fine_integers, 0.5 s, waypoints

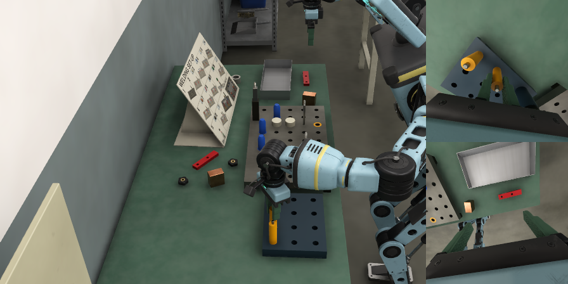R 389 -403 236, 0 1 -100, -1 -100 -1, 110. L 522 456 87, 0 -1 -100, 50 -87 1, 22. Base. Camera 493 1579 1165, 13 -80 -59, -99 -11 -7
38909,-40310,23587,-31362,109,-7,11000,52158,45619,8713,30297,8055,9,2160,0,0,0

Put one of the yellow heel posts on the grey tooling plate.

38912,-40328,23578,-31361,111,-5,11000,52223,45519,10825,30317,8054,3,1218,-1,-13,-1
